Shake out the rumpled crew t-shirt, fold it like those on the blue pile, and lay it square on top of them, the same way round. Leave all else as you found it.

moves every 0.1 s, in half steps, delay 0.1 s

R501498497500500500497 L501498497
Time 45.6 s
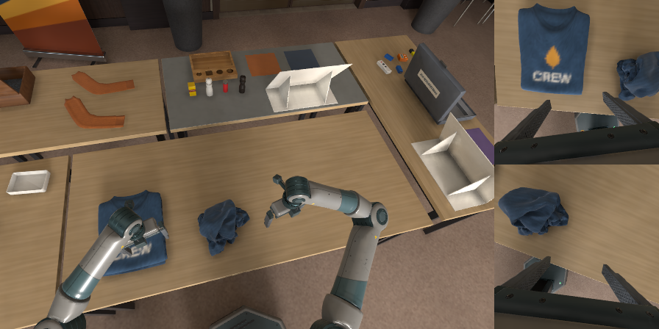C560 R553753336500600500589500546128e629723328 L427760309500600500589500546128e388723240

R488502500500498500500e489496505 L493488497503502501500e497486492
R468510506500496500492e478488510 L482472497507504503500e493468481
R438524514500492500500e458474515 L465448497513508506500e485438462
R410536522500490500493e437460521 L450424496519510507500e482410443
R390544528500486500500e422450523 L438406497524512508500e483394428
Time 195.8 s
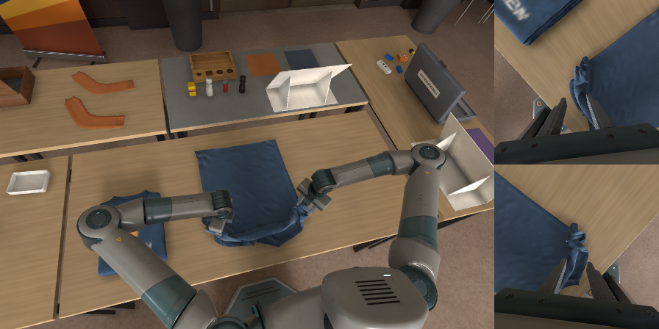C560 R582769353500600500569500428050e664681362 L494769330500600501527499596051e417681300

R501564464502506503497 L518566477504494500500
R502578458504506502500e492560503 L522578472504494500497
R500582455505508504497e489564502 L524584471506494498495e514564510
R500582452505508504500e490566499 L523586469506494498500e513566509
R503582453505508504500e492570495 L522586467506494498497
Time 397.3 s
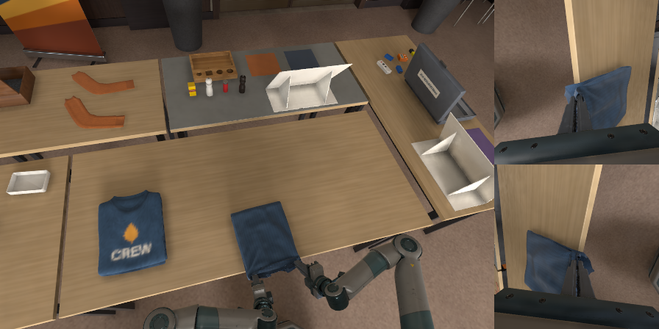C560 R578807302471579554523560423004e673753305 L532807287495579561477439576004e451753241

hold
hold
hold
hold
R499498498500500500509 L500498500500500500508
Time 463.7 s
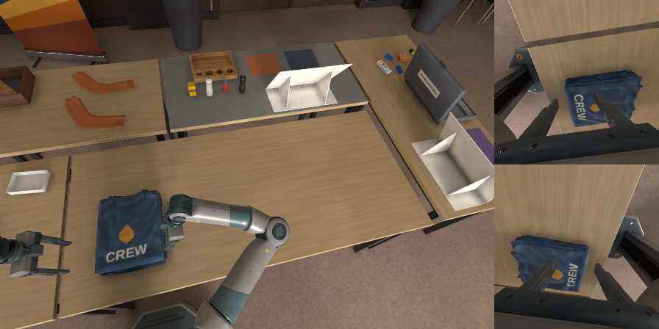C560 R441761318468594491524500403090e540733316 L357762297533594509476499597090e269739254

hold
hold
hold
hold
hold
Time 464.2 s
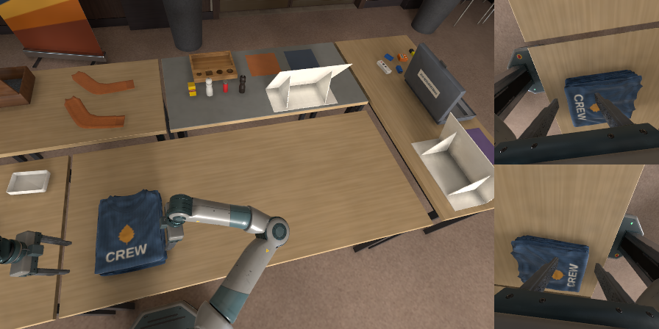C560 R441761318468594492524500403090e540733316 L357762297533594509476499597090e269739254

done
